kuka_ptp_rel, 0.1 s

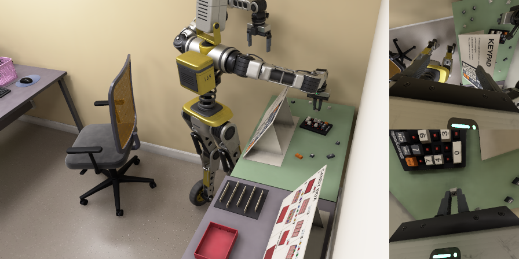R joints 64 63 -87 86 -101 69 6, 439 -390 51, 0 0 -100, -31 95 0, 15. L joints 125 -9 -82 86 125 -94 99, 260 -131 422, 0 0 -100, 0 -100 0, 110. Torso joints 477. Base. Camera -1010 -1199 1197, 47 64 -61, 74 -66 -12

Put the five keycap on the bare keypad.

R: PTP_REL {A1 0.03, A2 0.69, A3 -0.05, A4 0.81, A5 -0.03, A6 -0.05, A7 -4.68}
R: GRIP(12.0)
L: PTP_REL {A1 0.01, A2 0.02, A3 0.01, A4 0.05, A5 0.01, A6 0.01, A7 0.03}
